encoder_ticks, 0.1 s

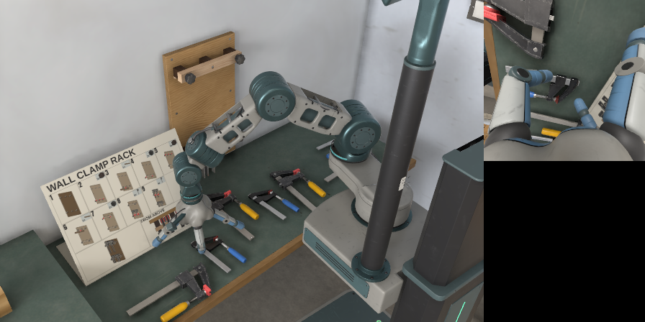R joints 10 -79 54 83 0 47 91, 379 376 46, -2 -7 -100, 93 -38 1, 64, tips 0 -42 158, 124 0 138, 0 41 157, -124 0 138. Torso joints 557. Base. Camera -533 855 1119, 65 -45 -61, -57 -82 0
2164,1145,2662,2998,2053,2581,3086,64,0,-42,158,124,0,138,0,41,157,-124,0,138,557,0,0,2048

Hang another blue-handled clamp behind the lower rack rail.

2161,1147,2672,2996,2053,2573,3085,64,0,-42,158,124,0,138,0,41,157,-124,0,138,557,0,0,2048
